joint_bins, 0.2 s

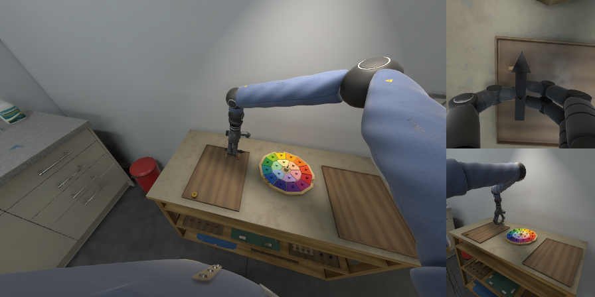R joints 98 -1 -113 83 -68 10 -12, 757 193 51, 0 0 -100, -99 -12 0, 14, tips 0 -19 158, 15 17 160, -15 18 160. Torso joints 715. Base. Camera 135 27 713, 66 25 -70, 35 -94 0

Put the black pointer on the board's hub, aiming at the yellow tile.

133 132 129 133 127 131 119 0 128 128 128 128 128 128 128 128 128 128 128 128 128
